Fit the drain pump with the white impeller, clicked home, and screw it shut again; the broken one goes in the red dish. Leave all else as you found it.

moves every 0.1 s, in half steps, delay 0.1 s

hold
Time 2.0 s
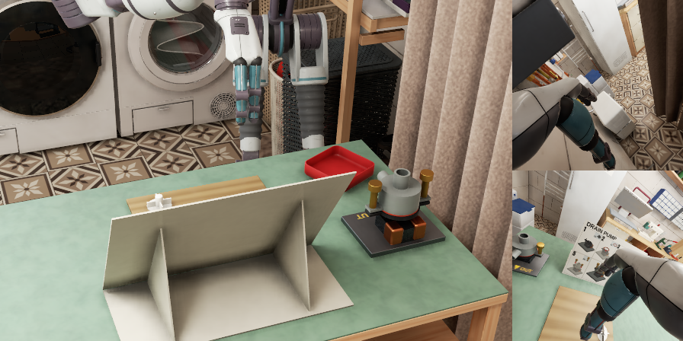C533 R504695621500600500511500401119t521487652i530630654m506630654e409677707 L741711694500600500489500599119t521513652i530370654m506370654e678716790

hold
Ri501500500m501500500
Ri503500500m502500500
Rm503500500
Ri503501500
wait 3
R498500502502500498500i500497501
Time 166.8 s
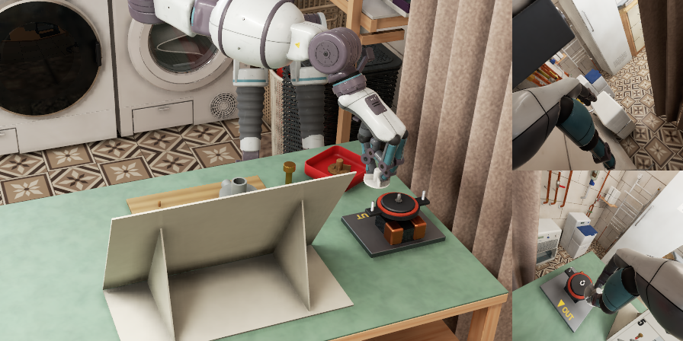C533 R572723602500600501567501426000t522544652i524574654m509555579e454663682 L741711694500600500489500599119t521513652i530370654m506370654e678716790

R551526494498504500500
R518532498
R498524500
hold
hold
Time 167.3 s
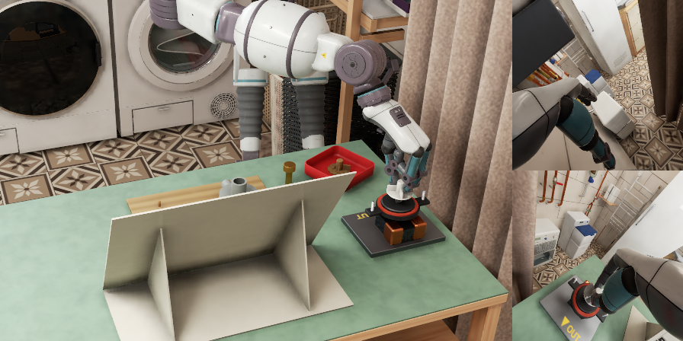C533 R581729601500600500565500424000t522544652i524574654m509555579e466666680 L741711694500600500489500599119t521513652i530370654m506370654e678716790

R500500500
hold
hold
R500502500
R502504500
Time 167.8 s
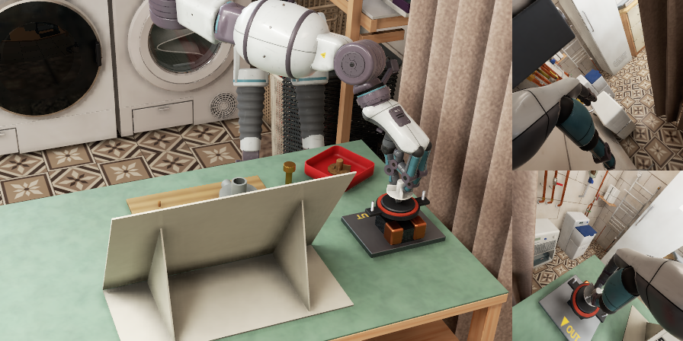C533 R581729601500600500565500424000t522544652i524574654m509555579e466666680 L741711694500600500489500599119t521513652i530370654m506370654e678716790

R504506500
R504508500
R502510500
R500512500
R498514500
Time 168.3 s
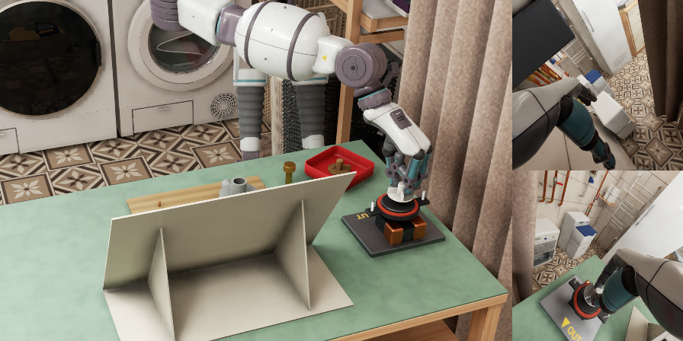C533 R582730601500600500565500424000t522544652i524573654m509555579e466666680 L741711694500600500489500599119t521513652i530370654m506370654e678716790

R498518500
R498522500
R498524500
R500502498
Rt501518494
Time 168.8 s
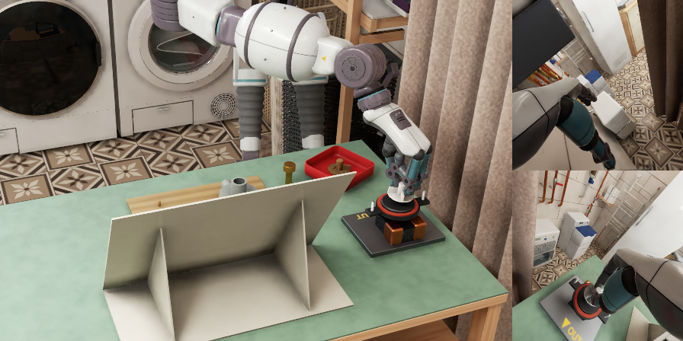C533 R582731601501600499566499424000t522544652i524574654m509555579e467667680 L741711694500600500489500599119t521513652i530370654m506370654e678716790

hold
hold
R498504500
hold
R498504500
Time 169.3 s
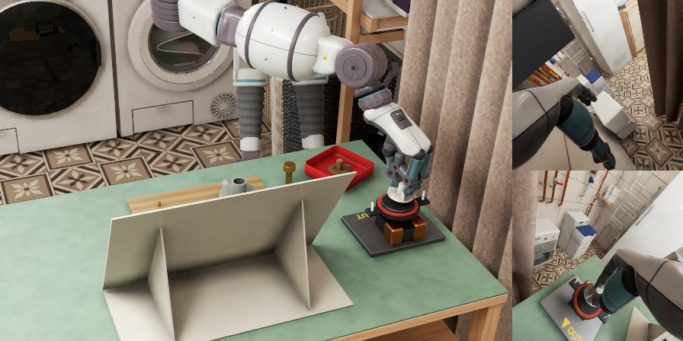C533 R582731601500600500565500424000t521544652i524574654m509555579e467667680 L741711694500600500489500599119t521513652i530370654m506370654e678716790

hold
hold
R498502500
R500500500
hold
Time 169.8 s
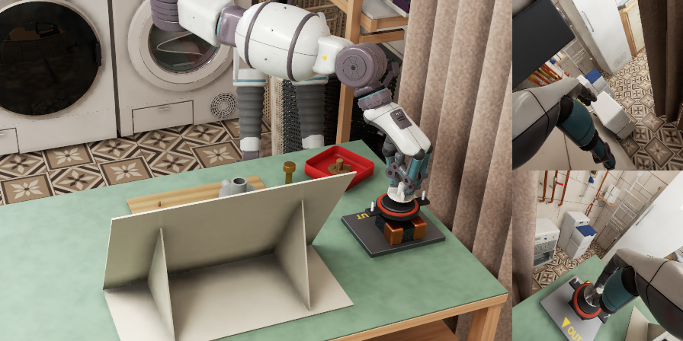C533 R582730601500600500565500424000t521544652i524574654m509555579e467667680 L741711694500600500489500599119t521513652i530370654m506370654e678716790

R502498498
R500500496
R500502498
R500504500
R500504500t504518494
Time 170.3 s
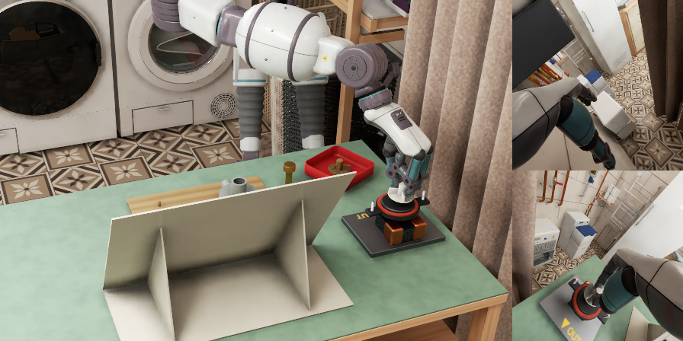C533 R582730601500600500565500424000t521544652i524574654m509555579e467667680 L741711694500600500489500599119t521513652i530370654m506370654e678716790

hold
R500504502
hold
R498502500
R496500500
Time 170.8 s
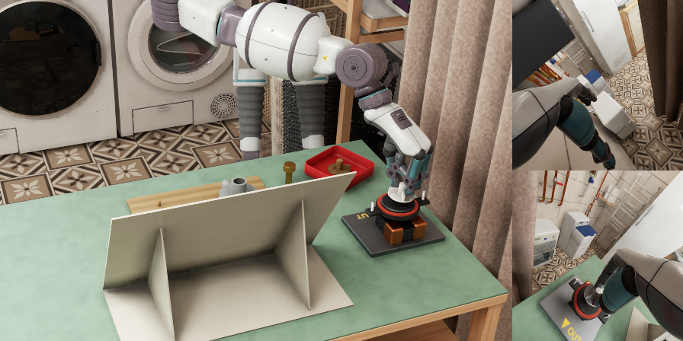C533 R582730601500600500565500424000t522544652i524574654m509555579e467667680 L741711694500600500489500599119t521513652i530370654m506370654e678716790

R498500502
R498498504
R500498504
R500500502
R502504500
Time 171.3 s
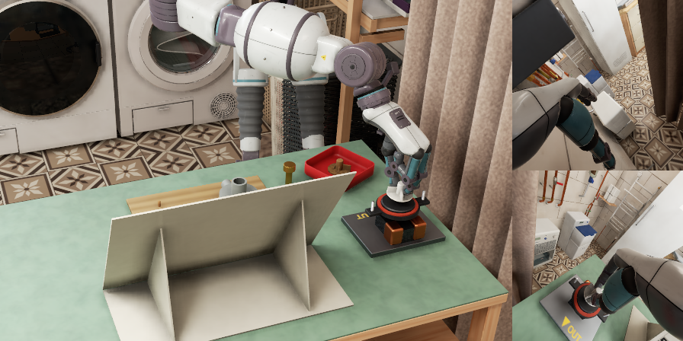C533 R581730601500600500565500424000t522544652i524574654m509555579e466667680 L741711694500600500489500599119t521513652i530370654m506370654e678716790

hold
R500504500
R500504500
R502506500
R502504500
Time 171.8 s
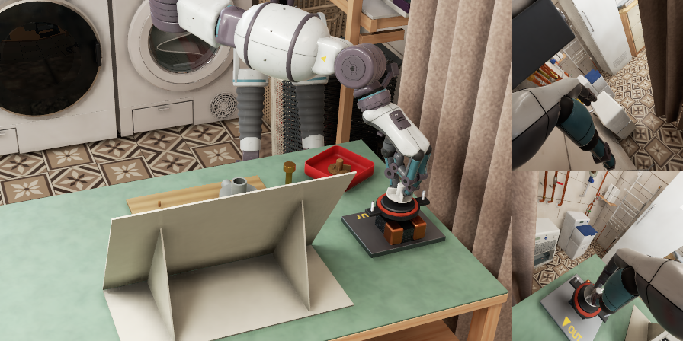C533 R582731601500600500565500424000t522544652i524574654m509555579e466667680 L741711694500600500489500599119t521513652i530370654m506370654e678716790

R500504500
hold
R500506500
hold
R502504500
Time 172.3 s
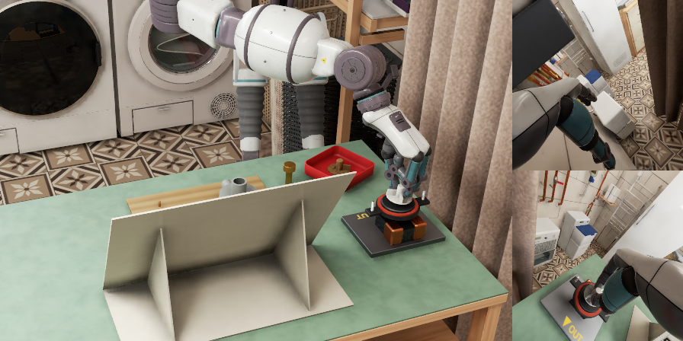C533 R582732601500600500565500424000t522544652i524574654m509555579e466668681 L741711694500600500489500599119t521513652i530370654m506370654e678716790

R502504500
R500504500500500502500
R500504500
R500504498
hold
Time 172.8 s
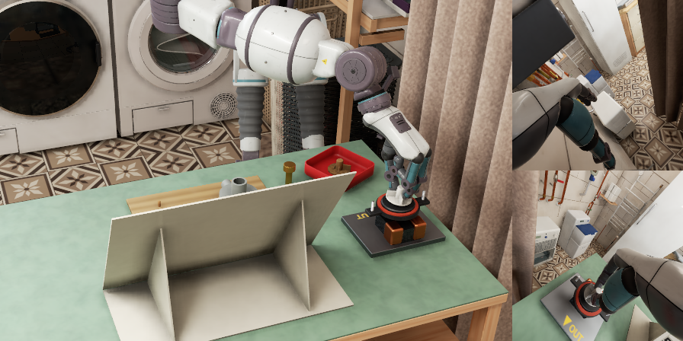C533 R582733602499600500565500424000t522544652i524574654m509555579e467668681 L741711694500600500489500599119t521513652i530370654m506370654e678716790

R500504500498500500500
R500504500
hold
R500504500
hold
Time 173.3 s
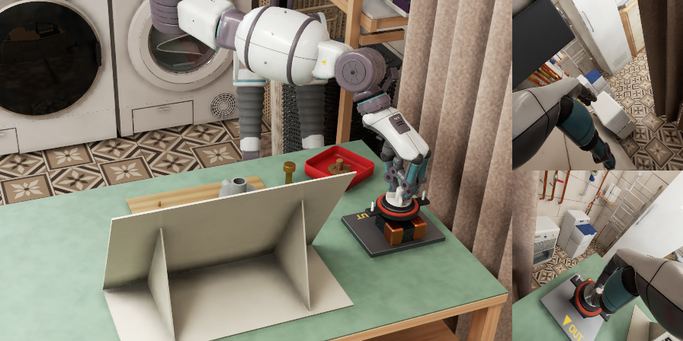C533 R581733602499600499565500424000t522544652i524574654m509555579e466669681 L741711694500600500489500599119t521513652i530370654m506370654e678716790

R500506500
hold
R500506500
hold
R500506500
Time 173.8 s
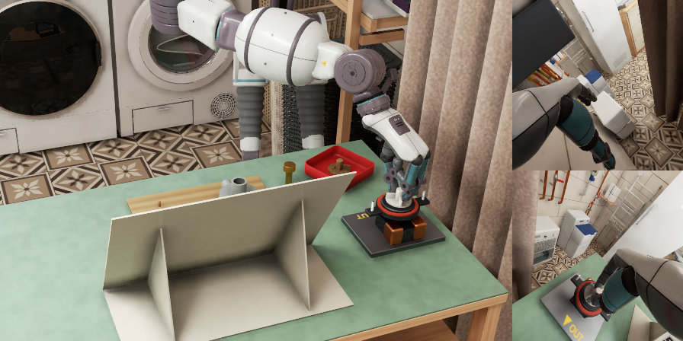C533 R581734602500600499565499424000t522544652i524574654m509555579e466669681 L741711694500600500489500599119t521513652i530370654m506370654e678716790

R500506500498500498500
hold
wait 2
R500502498
hold
hold
